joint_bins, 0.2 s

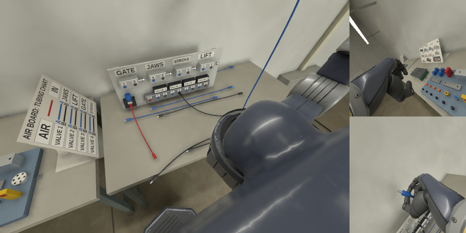R joints 96 93 0 60 74 -91 58, 268 -675 1526, 94 30 -17, 30 -95 0, 2, tips 17 34 106, 19 57 108, 6 45 63, -10 43 55, -22 42 51. L joints 63 46 -45 126 4 -90 31, 481 412 1204, 47 32 -82, -67 -47 -57, 9, tips 18 -30 106, 18 -64 108, 7 -43 75, -10 -40 66, -22 -39 60. Torso joints 656. Base. Head -42 50. Camera 89 -53 1513, 48 -43 -77, -67 -74 0

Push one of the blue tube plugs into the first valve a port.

128 128 128 128 128 128 128 0 128 128 128 128 128 128 128 128 128 128 128 128 128 128 128 128 128 128 128 128 128 128 24 128 128 128 128 128 128 128 128 128 128 128 128 128 128 128 128 128 128 128 128 128
